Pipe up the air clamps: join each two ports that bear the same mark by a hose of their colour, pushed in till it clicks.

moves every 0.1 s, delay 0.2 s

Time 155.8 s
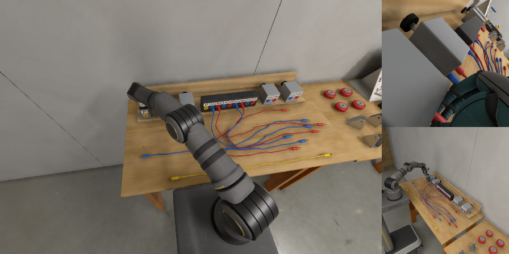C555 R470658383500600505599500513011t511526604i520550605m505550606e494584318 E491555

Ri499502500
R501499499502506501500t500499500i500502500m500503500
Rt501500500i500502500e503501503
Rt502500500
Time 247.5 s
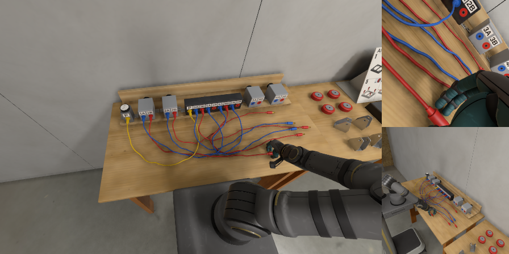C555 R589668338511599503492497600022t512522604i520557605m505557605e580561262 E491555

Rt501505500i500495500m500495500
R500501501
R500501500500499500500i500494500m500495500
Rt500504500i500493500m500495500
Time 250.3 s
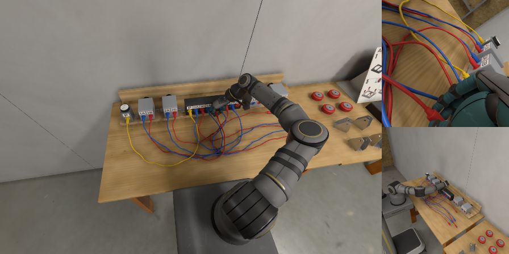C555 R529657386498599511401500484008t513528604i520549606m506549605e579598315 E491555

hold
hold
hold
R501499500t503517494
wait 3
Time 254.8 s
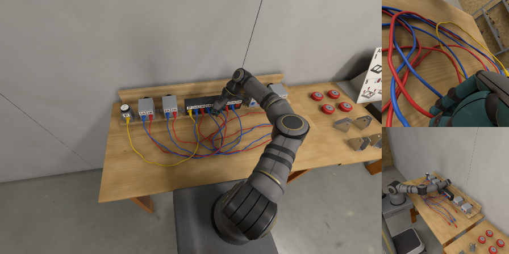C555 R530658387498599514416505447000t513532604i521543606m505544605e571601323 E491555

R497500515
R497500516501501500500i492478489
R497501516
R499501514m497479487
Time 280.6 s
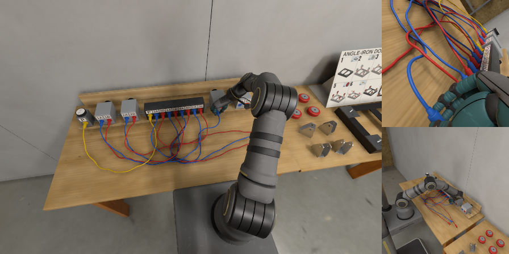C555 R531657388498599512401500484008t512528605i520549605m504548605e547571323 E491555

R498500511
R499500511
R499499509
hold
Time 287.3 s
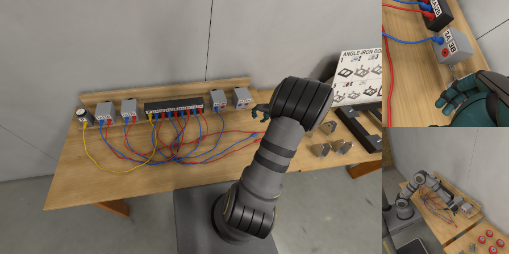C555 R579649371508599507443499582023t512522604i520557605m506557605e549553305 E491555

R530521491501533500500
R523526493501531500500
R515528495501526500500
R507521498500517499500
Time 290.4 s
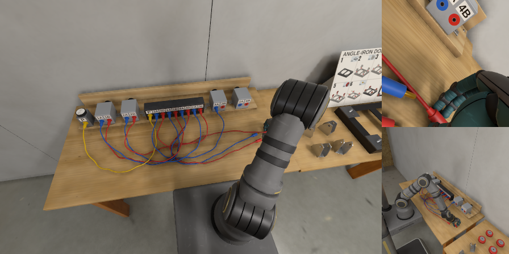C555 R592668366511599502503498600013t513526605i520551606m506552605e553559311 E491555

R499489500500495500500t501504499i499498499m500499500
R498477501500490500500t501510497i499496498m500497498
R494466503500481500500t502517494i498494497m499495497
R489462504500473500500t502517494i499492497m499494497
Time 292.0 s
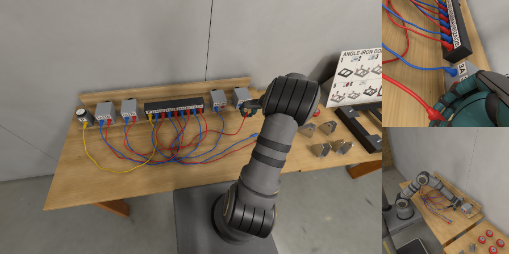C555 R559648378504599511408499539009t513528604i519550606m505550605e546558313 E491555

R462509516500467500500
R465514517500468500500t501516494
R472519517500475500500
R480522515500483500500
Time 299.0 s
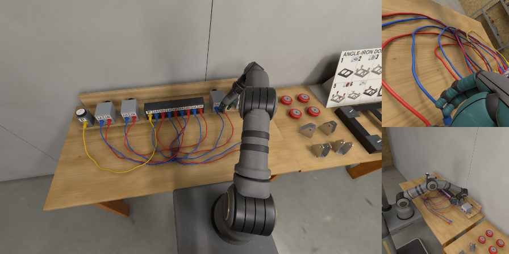C555 R542650387499599513411505455022t512522604i520557605m505557605e542574327 E491555

R525494483500534501500e510470476
R526496483500534501500
R526499483500534502500
R526500483500534502500
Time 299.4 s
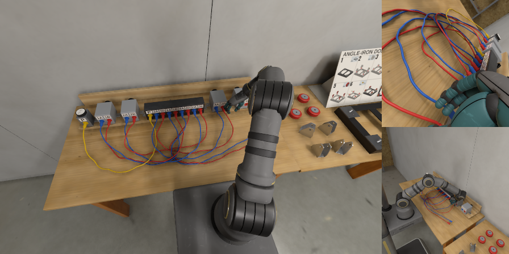C555 R550647382502599512400503492022t512522604i520557605m505557605e545564319 E491555

R526501483500534501500
R526501483500534501500
R526502484500534501500
R526504484500534501500
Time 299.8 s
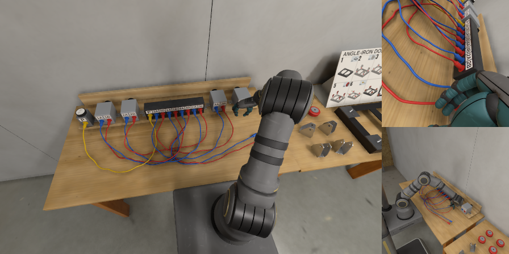C555 R559647376505599511405501532022t512522604i520557605m505557605e546557311 E491555

R526505484500534501500
R526506484501534501500
R525507484501534501500
R524510485501534501500
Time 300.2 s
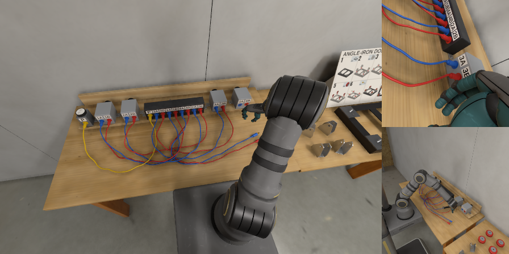C555 R567649371507599509423500564022t512522604i520557605m505557605e546553307 E491555

R521515487501534501500
R519520489501533500500
R513524492501531500500
R509525495500528500500
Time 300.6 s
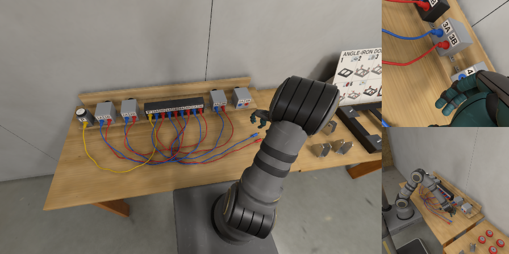C555 R576654365509599507460498591022t512522604i520557605m505557605e547550302 E491555

R504519497500519500500
hold
hold
hold
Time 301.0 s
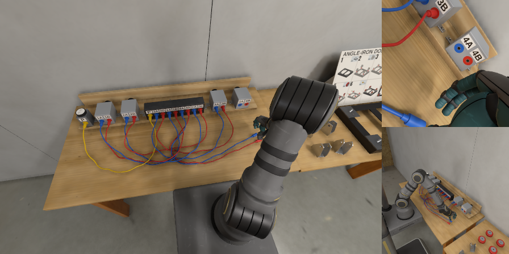C555 R578661364511599504485498599022t513522604i520557605m505557605e547551304 E491555

hold
R499500500500489500500
R498500499500478500500
R497500496500472500500
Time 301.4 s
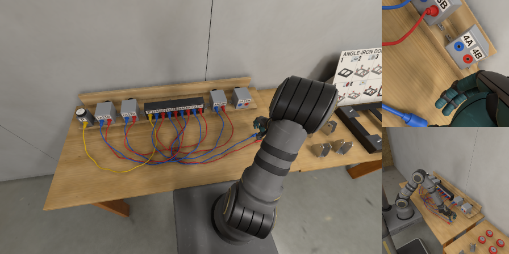C555 R578660364511599505482497598022t513522604i520557605m505557605e547551304 E491555

R496500495500473500500
R497500496500482500500
hold
hold
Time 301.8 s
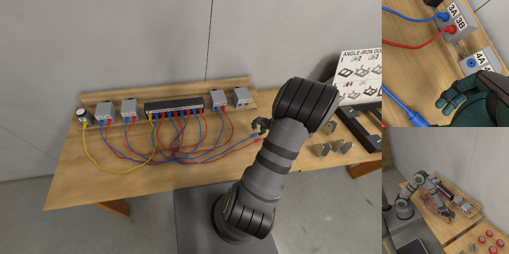C555 R577660363509599508455497589022t513522604i520557605m505557605e550553305 E491555

hold
R499504500
R498509499500501500500
R497514499
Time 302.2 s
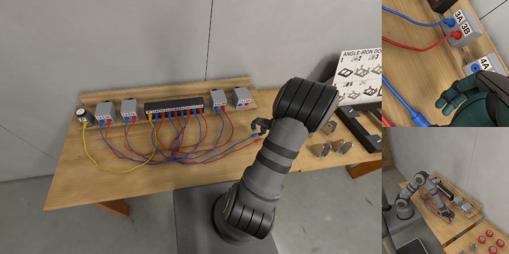C555 R576661362509599508451497587022t513522604i520557605m505557605e550554306 E491555

R498517499
R498517500
R499514500
R500508500
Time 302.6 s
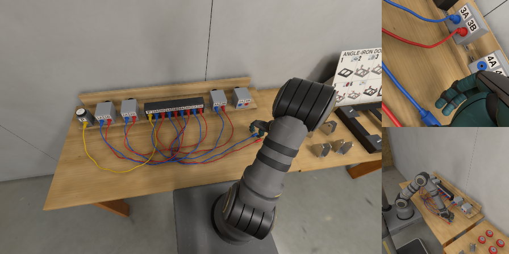C555 R576665362509599508452497588022t512522604i520557605m505557605e551555308 E491555

hold
R500502500
Rt500499500
hold
Rt500502500i500498500m500497500
R500501500t500504500i500496500m500495500
Ri500496500m500495500
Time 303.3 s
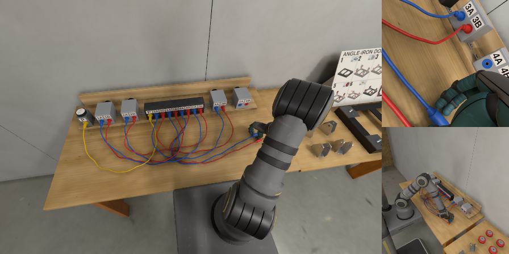C555 R576668362509599508452497588021t512523604i520556605m505557605e552557309 E491555

R500501501t500504500i500496500m500495500
R500501501500499501500t500505500i500496500m500495500
Ri500495500m500495500
R500499501500498500500t501501500i500495500m500499500
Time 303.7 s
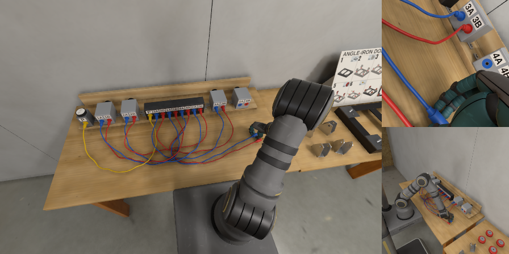C555 R576668362509599508452498588014t512525605i520552605m505551605e552557309 E491555

R499489502500494500500t501502499i500498500m500499499
R499478504499488499500t501509498i499498499m500496498
R497468507498479498500t501515496i499496498m499493497
R496465511497472497500t502519494i499493497m499491496
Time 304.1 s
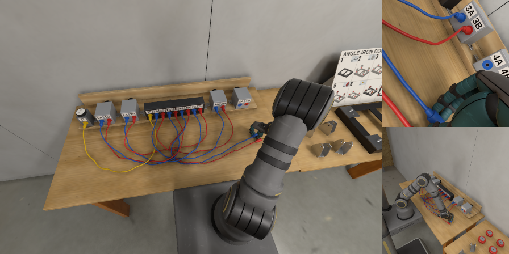C555 R575666362508599508448497586011t512525605i520549606m506549605e552556308 E491555

R493468517496467497500t501517494i499492497
R491473523496466497500
R488481529497466496500i498492497
R486488533497466496500
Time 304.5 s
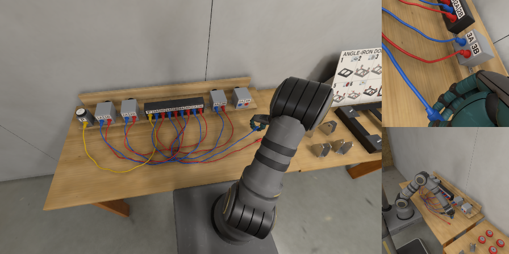C555 R574655366509599508423502564009t513528604i520549605m505548605e549556309 E491555

R485494535498465496500
R485498536498465496500
R485504535500465495500
R486508534500467495500
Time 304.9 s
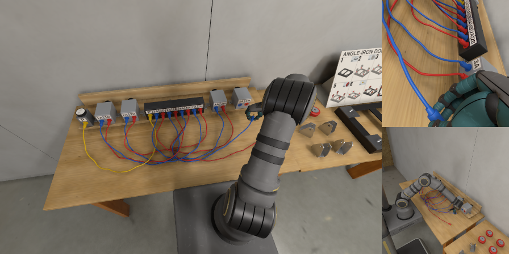C555 R569651377511599508404508527009t513528604i520549605m505548605e549564318 E491555

R489515530501473496500
R492519525500481498500
R496516516501490499500
R498508508
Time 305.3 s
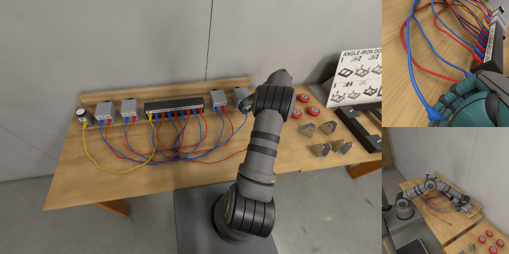C555 R565654388512599512401513490009t513528604i520549605m505548605e549577326 E491555

hold
hold
hold
hold
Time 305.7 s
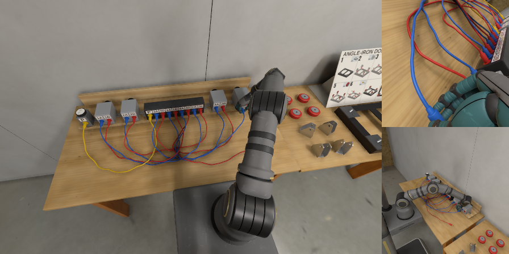C555 R564657392512598513402514484009t513528604i520549605m505548605e549580328 E491555

Rt500516495i499491497
hold
R501500499
hold
hold
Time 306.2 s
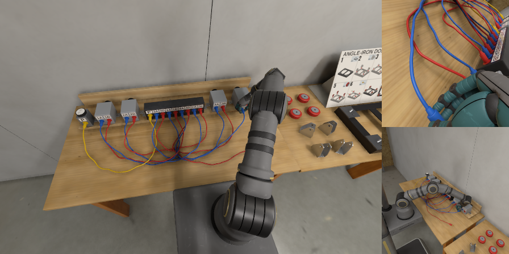C555 R564657391512598513402514485009t512527605i520549605m505548605e549580328 E491555

hold
hold
R499499502499498500500
R498499504498497500500t501521492i498490496m499490496
R498499507t501521491m499490495
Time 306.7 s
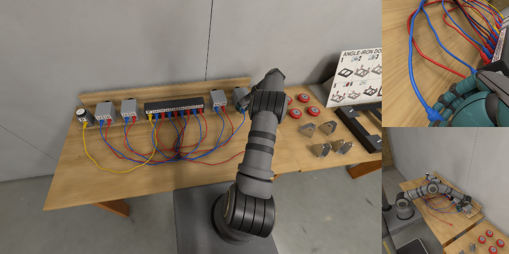C555 R564657391512598513402514485009t512527605i520549605m505548605e549580328 E491555

R498500508
R498500509500499500500i498489496m500489495
R499500509
R499499511
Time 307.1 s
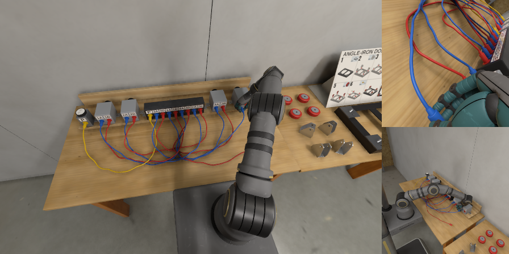C555 R563657394511599512403514482008t512528604i520549605m505548605e550584329 E491555

R499499511
R498500510
hold
hold
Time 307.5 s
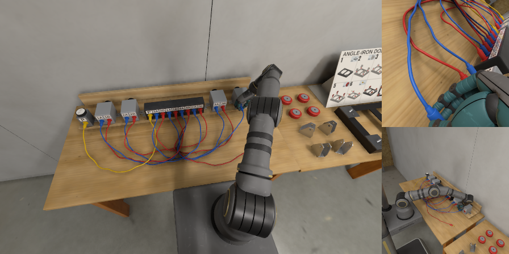C555 R563657397511599512403513481008t513528604i520549606m506549606e551589331 E491555

hold
R500500501t499515495i498491496m499491496
R501500498500499500500t500505499i499497499m500497499
R503501489503493499500t500499500i500501500m500501500
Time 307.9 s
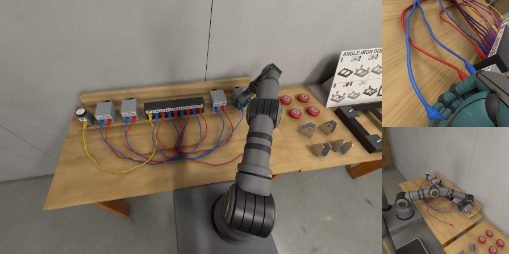C555 R563657397511599512403513481008t513528604i520550606m506549606e551590331 E491555

R506502481505487498500t500499500e497472492
R505501481505488498500t501499500i500502500m500502500
R503500488t501498500i500503500m500502500
Rt500497500i500504500m500503499
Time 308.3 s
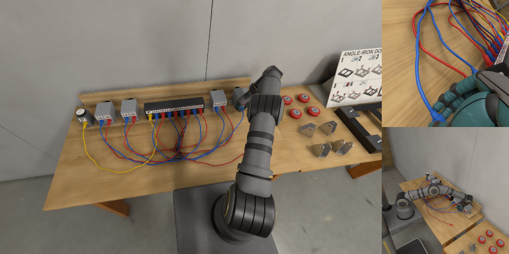C555 R564658392511598517406516471012t513527604i520551606m506551606e550582328 E491555

Rt500499500m500504499
Rt500499500
R500499500500499500500t499503500i500496500m500496500
R499500500502493499500t499505500i500494500
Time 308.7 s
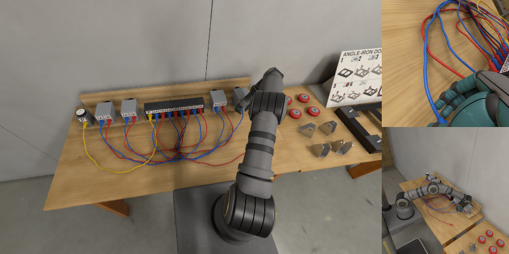C555 R564658392511598518406517470018t513525604i520555606m506555605e550581328 E491555

R499501499505486498500i500494500m500494500
R499501499508481497500t500505500i500493499m500494499
R500500498509480497500t500504500i500493499m500494499
R501500499506485498500t500499500i499493499m500495500
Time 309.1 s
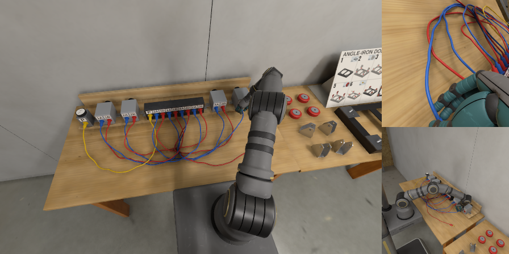C555 R564658392510596524411520459007t512529605i521549606m506548605e549580328 E491555

Ri499493499m500495500e495499500
Rt500500499i499498499m500495500
R500500501t500509498i498494498m499497499
Rt502524491i496488495m498491494
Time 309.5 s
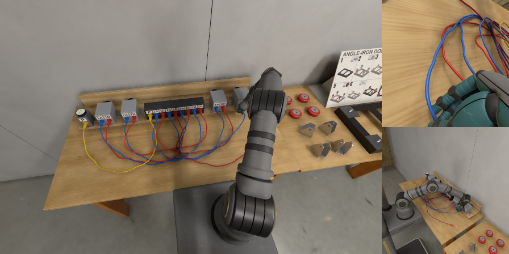C555 R564658391508595531418524449005t513527605i521546606m506543606e548579328 E491555

R500500502t504536482i495481491m498485490
R500499504t505538477i494479489m499483488
R500499505
R499499508m499482488
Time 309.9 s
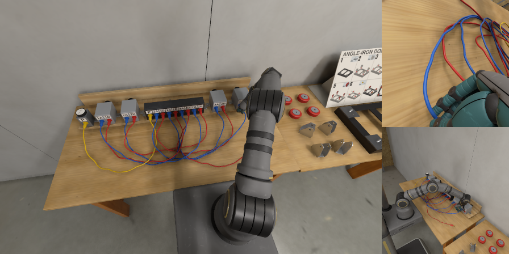C555 R564658392508595531418524449000t512531604i520543605m504543605e547579328 E491555

R499499510
R498499512t505536478m498481488
R498500514
R497500515
